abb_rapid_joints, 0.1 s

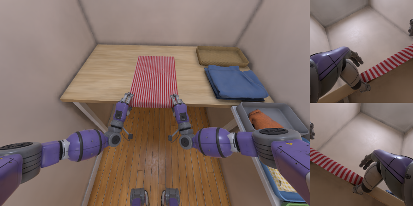R joints 65 34 -106 81 -77 -80 139, 526 -104 804, 91 18 -38, 37 7 93, 61, tips 15 8 125, 24 85 125, 6 84 125, -10 40 66. L joints 56 40 -89 79 -92 -68 146, 535 137 805, 90 -24 -38, -36 10 -93, 64, tips 15 -6 125, 24 -85 126, 7 -85 126, -10 -40 66. Torso joints 441. Base. Head 0 54. Camera 155 0 1314, 58 0 -81, 0 -100 0
T_ROB_R: MoveAbsJ [65.5,34.1,-105.9,81.3,-76.9,-80.3,138.9], vmax, fine, tool0;
T_ROB_R: g_MoveTo 61.5;
T_ROB_R: Set_thumb [15.3,8.1,124.6];
T_ROB_R: Set_index [23.7,84.8,125.4];
T_ROB_R: Set_middle [6.4,84.4,125.3];
T_ROB_R: Set_ring [-9.9,39.8,65.8];
T_ROB_L: MoveAbsJ [56.1,39.6,-88.8,79.4,-91.5,-67.7,146.3], vmax, fine, tool0;
T_ROB_L: g_MoveTo 63.9;
T_ROB_L: Set_thumb [15.3,-6.0,124.8];
T_ROB_L: Set_index [23.5,-84.9,125.6];
T_ROB_L: Set_middle [6.7,-84.8,125.5];
T_ROB_L: Set_ring [-10.0,-40.2,65.8];
Set_torso [440.5];
Set_base [0.0,0.0,0.0];
Set_head [-0.1,54.3];

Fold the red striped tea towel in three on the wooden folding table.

T_ROB_R: MoveAbsJ [65.3,34.3,-105.9,81.7,-77.1,-80.5,138.8], vmax, fine, tool0;
T_ROB_R: g_MoveTo 51.5;
T_ROB_R: Set_thumb [15.3,13.0,124.6];
T_ROB_R: Set_index [23.7,81.3,125.4];
T_ROB_R: Set_middle [6.4,81.8,125.3];
T_ROB_R: Set_ring [-9.9,40.3,64.9];
T_ROB_L: MoveAbsJ [56.0,39.7,-88.8,79.5,-91.6,-67.8,146.2], vmax, fine, tool0;
T_ROB_L: g_MoveTo 61.6;
T_ROB_L: Set_thumb [15.3,-7.0,124.8];
T_ROB_L: Set_index [23.4,-84.5,125.6];
T_ROB_L: Set_middle [6.7,-85.2,125.5];
T_ROB_L: Set_ring [-10.0,-40.2,65.9];
Set_base [0.2,0.0,0.0];
Set_head [-0.1,54.2];
